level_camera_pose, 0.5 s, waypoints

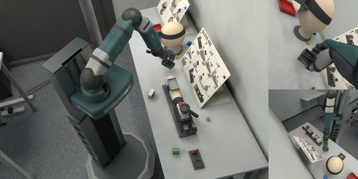R 62 1296 1251, 1 100 -1, 68 0 73, 42, tips 16 18 124, 24 75 125, 6 75 125. Base. Camera 1383, -10 78 62, 99 13 0
R515824563501600499568500573042t500500500i500500500m500500500 B500500500

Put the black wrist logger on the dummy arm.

R515804562500600499568500573028t502526494i499486497m499486496
